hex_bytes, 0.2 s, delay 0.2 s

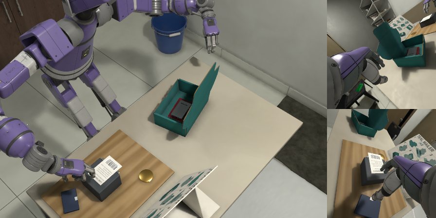R -356 1322 739, 1 100 0, 98 -1 20, 79, tips 15 0 125, 24 94 126, 6 94 126, -10 40 66. L 182 1278 1385, 6 93 -37, -17 37 91, 31, tips 15 -24 125, 24 -70 125, 6 -70 125, -10 -40 66. Base. Camera 2246, -2 78 63, 100 3 0

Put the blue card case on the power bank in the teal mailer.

79F72E87A7F98027CE2CA800800800800800800800800800800800800800800800800800800AD7800800800800800800800800800800800800800800800
